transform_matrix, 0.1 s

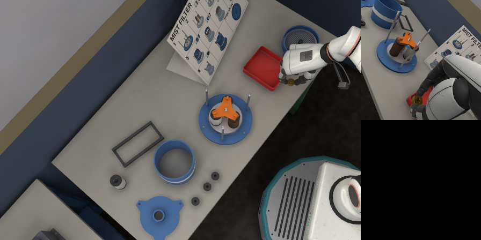R 375 -329 1001, 2 -1 -100, 98 17 2, 8, tips 22 46 176, 23 86 178, 9 63 89, -15 60 79, -31 59 72. Camera 474 298 2308, 18 -27 -95, -95 -29 -9
matrix: -0.174 0.985 0.018 0.375 0.985 0.174 -0.014 -0.329 -0.017 0.015 -1.000 1.001; gripper: 0.008; thumb: 0.022 0.046 0.176; index: 0.023 0.086 0.178; middle: 0.009 0.063 0.089; ring: -0.015 0.060 0.079; little: -0.031 0.059 0.072

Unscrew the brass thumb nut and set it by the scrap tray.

matrix: -0.176 0.984 0.021 0.376 0.984 0.176 -0.019 -0.328 -0.022 0.017 -1.000 0.971; gripper: 0.000; thumb: 0.023 0.060 0.172; index: 0.025 0.072 0.174; middle: 0.009 0.064 0.089; ring: -0.014 0.060 0.079; little: -0.030 0.059 0.073
